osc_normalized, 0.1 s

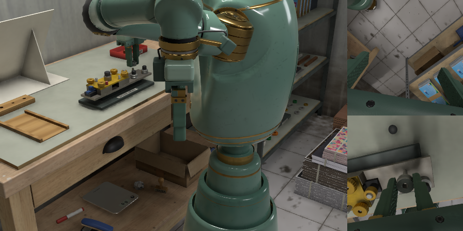R 358 -249 100, 0 0 -100, -57 -82 0, 25. L 184 578 276, 0 0 -100, 0 100 0, 110. Base. Camera 181 1317 638, 2 -90 -43, -100 -1 -1

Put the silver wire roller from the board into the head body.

[-0.004, -0.001, -0.021, 0.000, 0.000, 0.000, 0.69, 0.000, 0.000, 0.000, 0.000, 0.000, 0.000, -1.00, 0.000, 0.000, 0.000]
